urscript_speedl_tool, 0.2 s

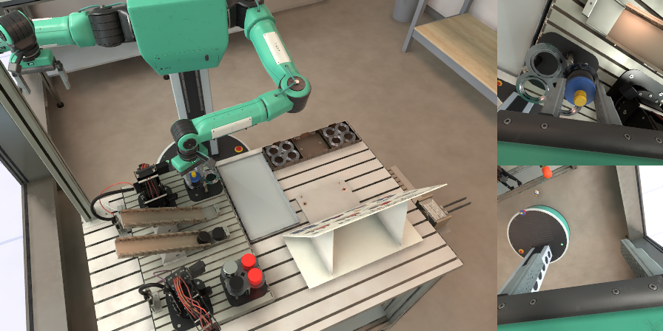R -644 757 922, -1 100 1, -98 -1 -21, 110. L -196 1000 745, 0 100 0, -74 0 -67, 39. Base. Camera 1926, -1 78 62, 100 1 0

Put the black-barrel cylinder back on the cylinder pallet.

speedl(in_tool([0.000, 0.000, 0.000, 0.00, 0.00, 0.00]), a=5) # right
rq_move(0) # right
speedl(in_tool([-0.004, -0.003, 0.012, 0.00, 0.00, 0.00]), a=5) # left
rq_move(191) # left
set_base([0.000, 0.000, 0.00])
